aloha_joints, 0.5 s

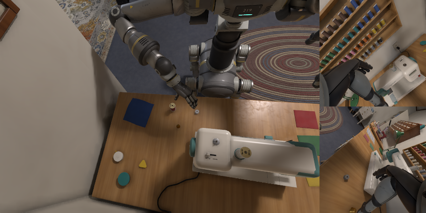R joints 90 83 -89 134 72 -29 -27, 510 -208 141, 39 0 -92, 27 96 11, 81, tips 13 -10 103, 18 89 104, 3 90 105, -11 90 102, -24 88 86. L joints 134 23 -59 93 77 -115 64, 586 48 546, 0 0 -100, -100 0 0, 81, tips 13 10 103, 18 -89 104, 3 -89 105, -11 -90 102, -24 -88 86. Torso joints 183. Camera 812 -173 828, -35 -21 -91, -15 98 -16
[2.340, 0.399, -1.033, 1.629, 1.345, -2.010, 1.119, 1.00, 0.013, 0.010, 0.103, 0.018, -0.089, 0.104, 0.003, -0.089, 0.105, -0.011, -0.090, 0.102, -0.024, -0.088, 0.086, 1.578, 1.456, -1.558, 2.337, 1.255, -0.512, -0.470, 1.00, 0.013, -0.010, 0.103, 0.018, 0.089, 0.104, 0.003, 0.090, 0.105, -0.011, 0.090, 0.102, -0.024, 0.088, 0.086, 0.183]

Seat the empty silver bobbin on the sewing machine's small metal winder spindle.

[2.342, 0.399, -1.031, 1.629, 1.346, -2.011, 1.120, 1.00, 0.013, 0.010, 0.103, 0.018, -0.089, 0.104, 0.003, -0.089, 0.105, -0.011, -0.090, 0.102, -0.024, -0.088, 0.086, 1.576, 1.451, -1.526, 2.363, 1.385, -0.709, -0.191, 1.00, 0.013, -0.010, 0.103, 0.018, 0.089, 0.104, 0.003, 0.089, 0.105, -0.011, 0.090, 0.102, -0.024, 0.088, 0.086, 0.183]
